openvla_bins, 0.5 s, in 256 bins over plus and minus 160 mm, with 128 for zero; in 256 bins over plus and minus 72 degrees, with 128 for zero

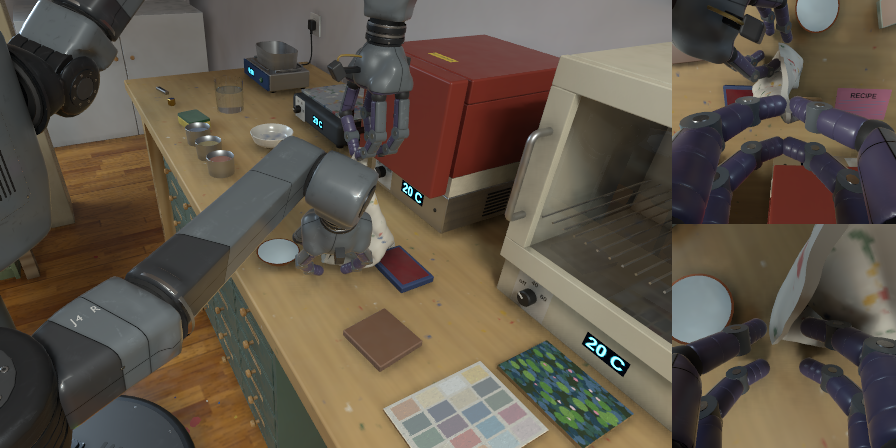R -9 61 863, -7 40 91, 99 -5 10, 30, tips 22 -25 176, 22 25 176, -22 25 176, -22 -24 176. L 57 -128 811, -9 84 54, -50 -51 71, 0, tips 21 12 174, 22 -7 172, -22 -7 171, -22 6 171. Camera 568, 5 -83 -56

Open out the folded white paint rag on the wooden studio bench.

127 125 133 128 128 128 28 128 133 127 128 121 126 128 120 126 128 136 126 127 125 127 128 128 128 0 128 128 128 128 128 128 128 128 128 128 128 128
